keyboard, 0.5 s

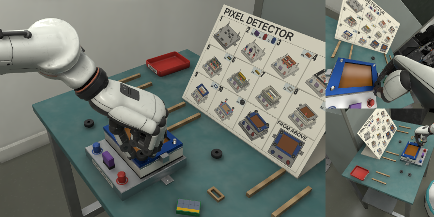R -55 515 551, 0 100 -1, 100 1 7, 9, tips 22 46 177, 22 89 178, 10 64 89, -14 61 80, -31 59 72. Base. Camera 611, -1 59 81, 100 2 0

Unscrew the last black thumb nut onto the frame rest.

> q26 x9
